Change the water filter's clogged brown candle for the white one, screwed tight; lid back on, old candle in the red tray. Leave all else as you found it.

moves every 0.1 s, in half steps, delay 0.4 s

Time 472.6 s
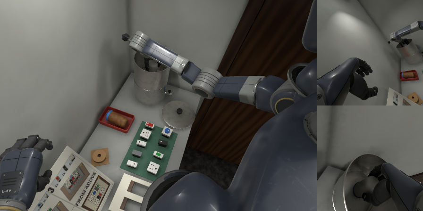C555 R507674433500600499558500581044t515516624i521574625m503576625r487568621l473588610e558633370 L446613287492586550514551415043t515482624i521424625m504424625r487423622l473421610e477654240

R502500499t500498500i500503500m500503500r500504500l500503499
Rt500497500i500504500m500504500r500505500
Rt500490500i500512500m500511500r500511501l499512495
Rt500489500i500512500m501512500r500518500l500510496
Ri500509500m501508500
Rt500497500r500509499l500504498
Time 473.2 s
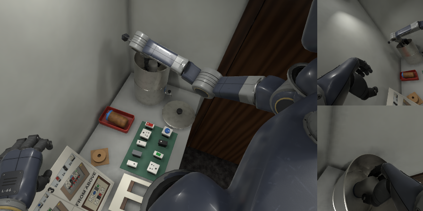C555 R507674433500600499558500581050t515513624i521578625m503579626r487572621l473589609e558633370 L446613287492586550514551415043t515482624i521424625m504424625r487423622l473421610e477654240

Rl499500500
Rl500498501
Rl500497502
Rl500496502
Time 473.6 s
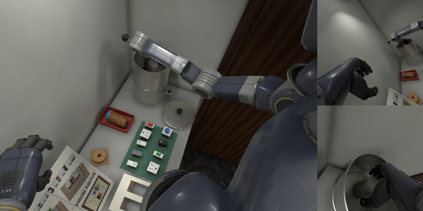C555 R507674433501600499558500581073t515503624i521590625m504591626r487589622l473599605e558633370 L446613287492586550514551415043t515482624i521424625m504424625r487423622l473421610e477654240

hold
hold
R503500498501492502500 L510500515500502500500e502500496
R503500498501482502500 L516500530500506500500e505502491
R503500498500472500500 L521500547500510500500e503500488
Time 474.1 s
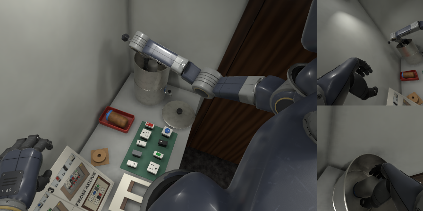C555 R507674433501600499558500581074t515502624i521591625m504591626r487591621l472594607e558633370 L446613287492586550514551415043t515482624i521424625m504424625r487423622l473421610e477654240

R502498499500464500500 L524502560500512500500e499498498
R502498499500462500500 L527504567500512500500e498502514
R502498499500462500500 L530506568500514500500
R503500498500462500500 L530508568501514502500
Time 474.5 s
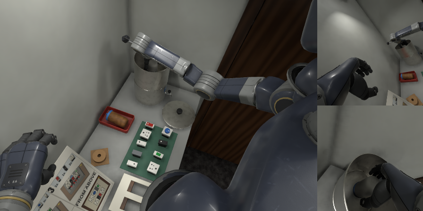C555 R507674433500600500551500586074t515502624i521591625m504591626r487591621l472593608e560636370 L448613291493586550511551414043t515482624i521424625m504424625r487423622l473421610e477654239

R503500498500460500500 L529510566501512502500
R503498498498460501500 L528512562500512500500
R503498498498462501500 L527512560500512500500
R502500496500462500500 L524512563500512500500
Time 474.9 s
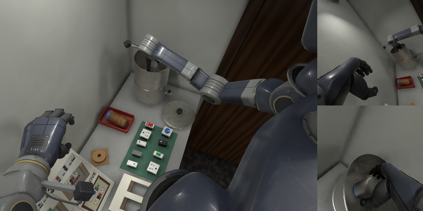C555 R507674432501600500524500597074t515502624i521591625m504591626r487591621l472593608e567641369 L454615306499587550502550413043t515482624i521424625m504424625r487423622l473421610e477654241

R502500496501462502500 L522512564500514500500
R502500496501462502500 L522514561501512502500
R502498499500462500500e525504506 L525516561501512502500
R502498499498462501500 L528518562500512500500
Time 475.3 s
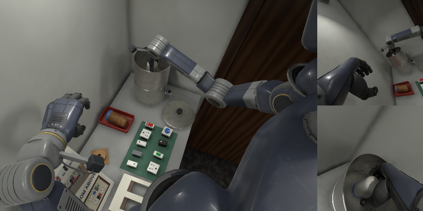C555 R507674432501600499494501600074t515502624i521591625m504591626r487591621l472593608e574645368 L460618320503587550494550413043t515482624i521424625m504424625r487423622l473421610e476655247

R502496499498462501500 L528516565500512500500
R503498498500462500500 L528516565501512502500
R503498498500462500500 L528516565503512500500
R505500496500462500500 L525516561502510499500
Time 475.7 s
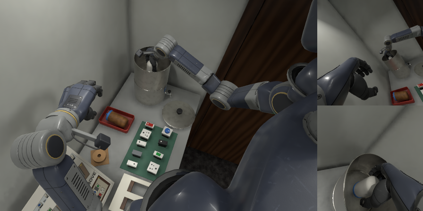C555 R507674431501600500469500595074t515502624i521591625m504591626r487591621l472593608e580647368 L464621333508587549487549414043t515482624i521424625m504424625r487423622l473421610e475655253

R505500496501460502500 L524518560500510500500
R503500495498460501500 L522518561500510500500
R503498498498462501500 L525520564500512500500
R503498498500462500500 L525524567500512500500
